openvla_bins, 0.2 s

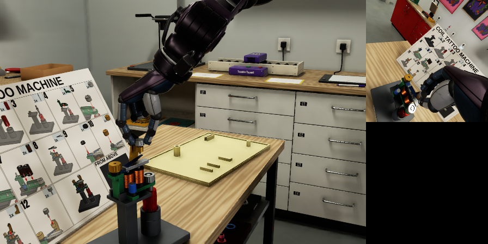R -71 26 670, 0 96 27, -98 -6 21, 11, tips 12 27 104, 20 51 105, 6 50 104, -8 34 48, -18 34 44. Base. Camera 402, 0 -96 -27

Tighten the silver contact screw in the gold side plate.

129 124 127 127 49 105 74 128 122 128 128 135 128 128 135 128 128 129 129 128 128 128 128 128 128
